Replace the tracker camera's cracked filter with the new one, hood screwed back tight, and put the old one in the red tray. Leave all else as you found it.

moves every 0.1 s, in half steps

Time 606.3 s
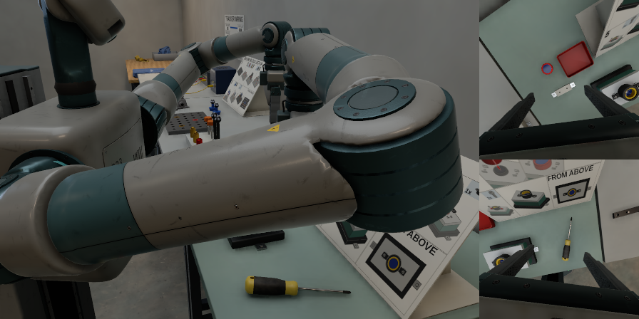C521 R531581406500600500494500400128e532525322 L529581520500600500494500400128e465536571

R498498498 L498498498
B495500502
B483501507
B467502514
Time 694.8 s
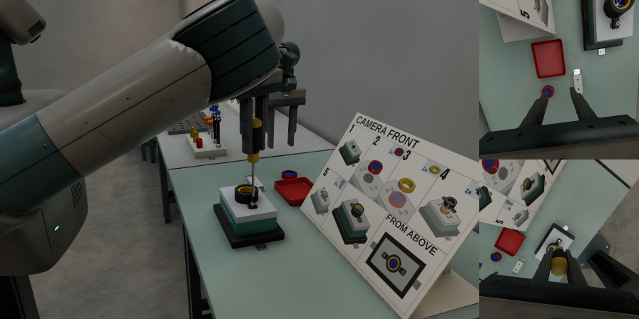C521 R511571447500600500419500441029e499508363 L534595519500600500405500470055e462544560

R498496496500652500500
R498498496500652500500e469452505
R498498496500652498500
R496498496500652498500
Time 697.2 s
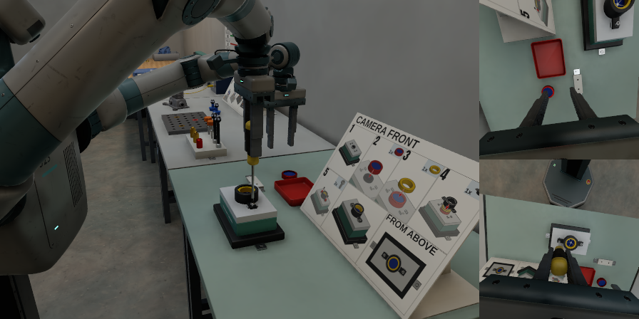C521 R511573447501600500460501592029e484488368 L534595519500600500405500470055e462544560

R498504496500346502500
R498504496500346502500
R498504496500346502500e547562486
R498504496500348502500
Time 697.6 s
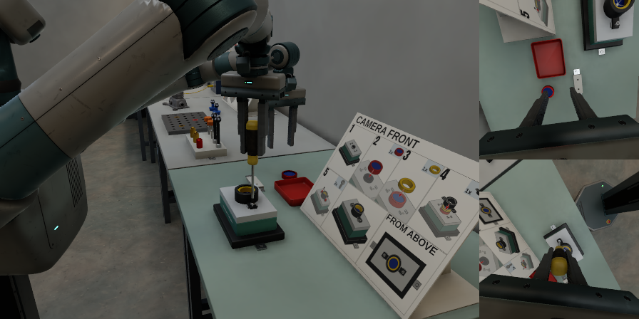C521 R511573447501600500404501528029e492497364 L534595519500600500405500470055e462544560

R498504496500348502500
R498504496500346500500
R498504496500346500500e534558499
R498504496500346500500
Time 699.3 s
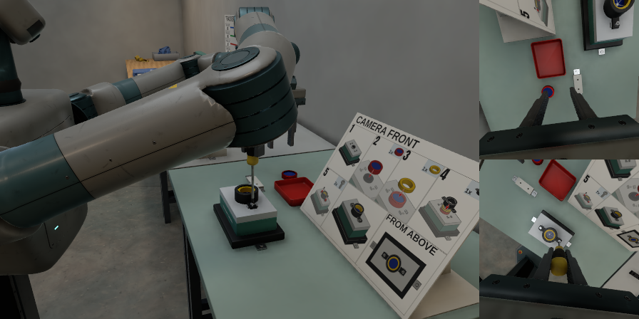C521 R511573447500600501571501429029e505522363 L534595519500600500405500470055e462544560

R497490494 L483498462
R486478477 L470498431
R472468455 L457498402e517492486
R449470423 L447498381e526488478
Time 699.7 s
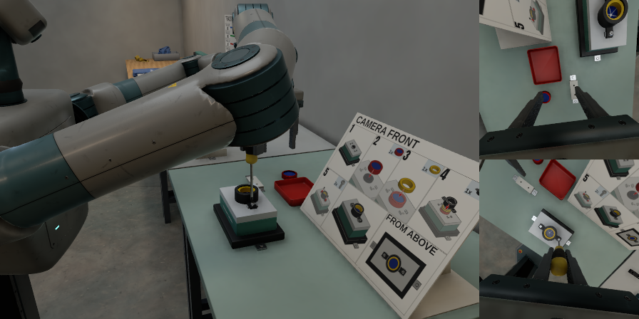C521 R510571446500600501571500429029e505521361 L532595512500600500405500470081e463544559

R433482397 L440496368500502500500e533488473
R421496378e492492389 L440496364e543484464
R416504370e489496380 L438494362
R414506370e485500382 L438494362
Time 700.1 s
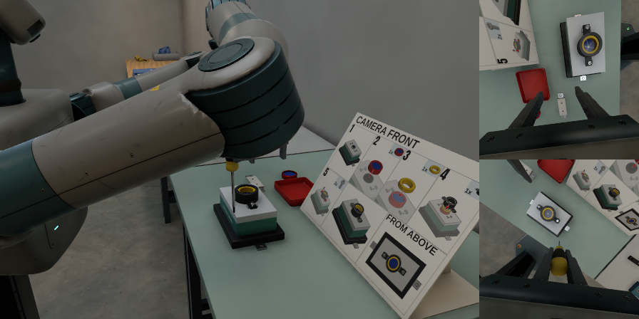C521 R497569427501600501571500429029e504519343 L521595488501600501405501470081e469540554

R419504378e482504392 L438494364
R433502399e482504412 L442498370
R450500427e484502436 L447504379
R472498457 L457508404
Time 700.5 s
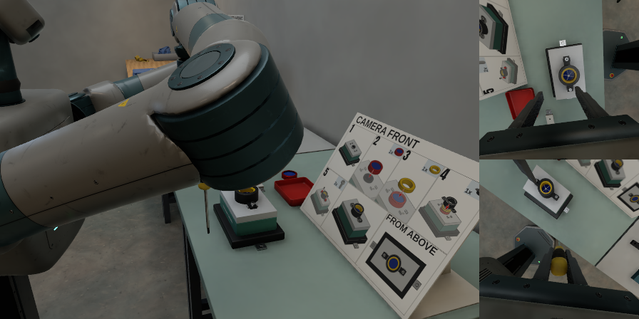C521 R487570410501600501571500429029e500518327 L512594469501600501405501470081e478537544

R486498481 L468512431
L481508462
R496498500
hold
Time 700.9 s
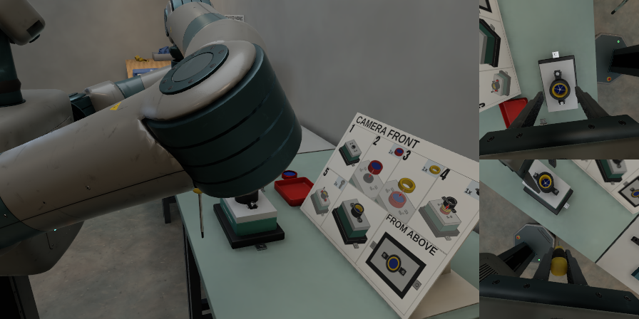C521 R485570407500600500571500429029e500518325 L508596458500600500405500470081e483536538

hold
hold
hold
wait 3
L496506498
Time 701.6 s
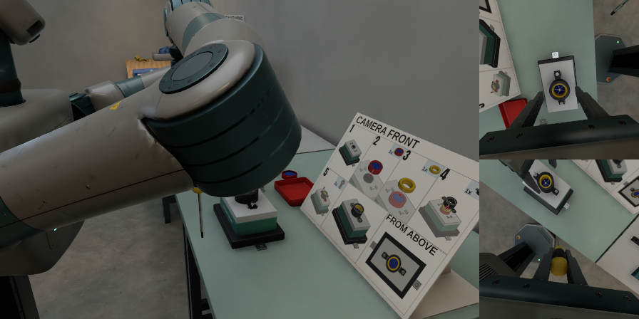C521 R484570407500600500571500429029e499518325 L507596458500600500404500470081e483536539

L496516498
L496530500
L496540500
L496542500
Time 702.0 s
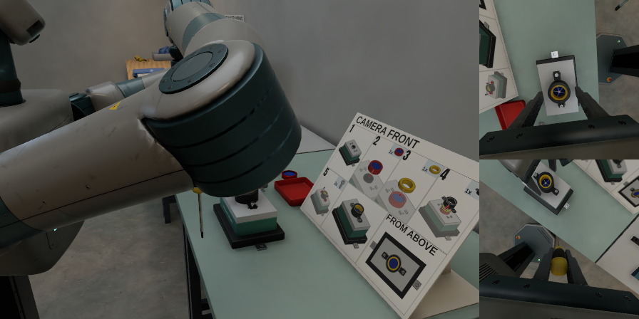C521 R484570407500600500571500429029e499518325 L507602458500600500404500470081e483539539

L498538500500500498500
L498526500
L498516498
L498508498
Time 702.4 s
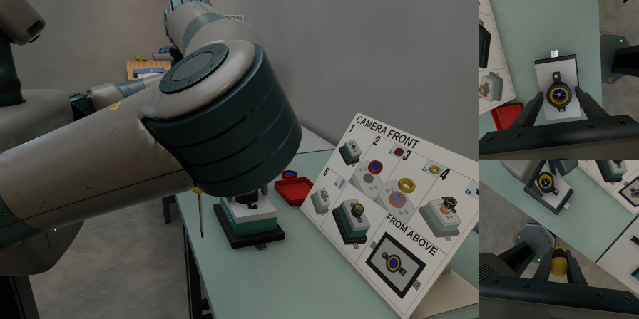C521 R484570407500600500571500429029e499518325 L507606458501600500404501470081e484542539

hold
hold
hold
L498498500500500500460
L498498500500500500460
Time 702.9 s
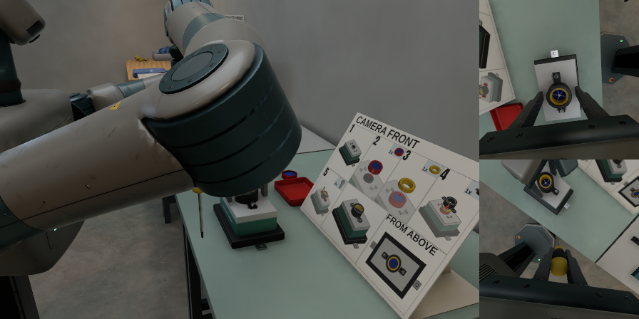C521 R484570407500600500571500429029e499518325 L507607458501600500404501470074e484542539

L498498500500500500460
L498498498500500500490
L498498498500500500490
L498494498500500500490
L498490500
L498486500
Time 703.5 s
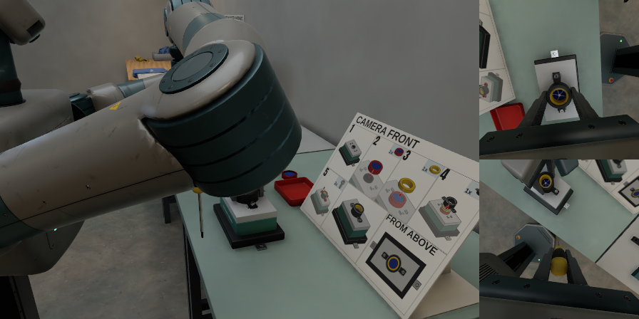C521 R484570407500600500571500429029e499518325 L507606458500600500404500470059e484542539

L496486500
hold
hold
L498496498
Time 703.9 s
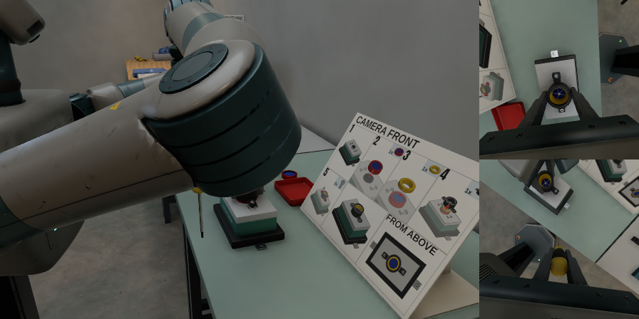C521 R484570407500600500571500429029e499518325 L507605458500600500404500470059e483541539

hold
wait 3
L498492500
L498486500
L498476500
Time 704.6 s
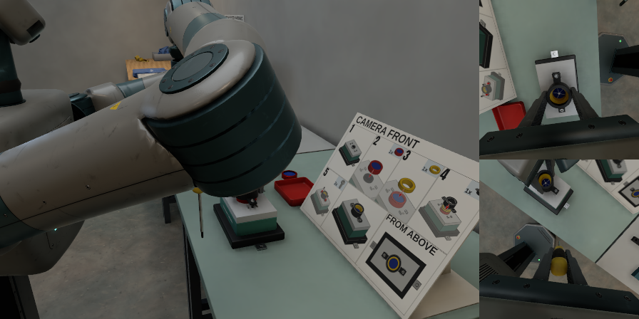C521 R484570407500600500571500429029e499518325 L507604458500600500404500470059e483541539

L498466500
L497456506
L494452518
L488454547
